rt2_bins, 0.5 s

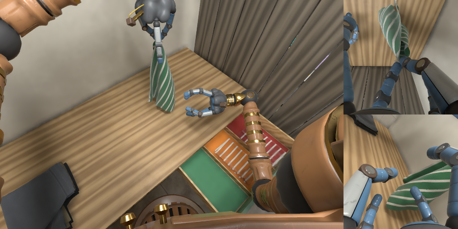R 554 -226 1069, 22 97 -14, 97 -22 0, 48, tips 0 -22 179, 80 0 179, 0 45 179, -80 0 179. L 728 -132 1343, 25 -8 -96, 18 98 -3, 0, tips 0 10 181, 116 0 177, 1 -9 181, -115 0 177. Base. Head -15 57. Camera 105 -21 1738, 52 -14 -84, -26 -97 0

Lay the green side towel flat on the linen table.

0 128 128 128 128 128 128 193 128 128 128 128 128 128 128 128 128 128 128 128 126 114 128 129 127 123 255 128 128 128 128 128 128 128 128 128 128 128 128 128 128 133 128 128
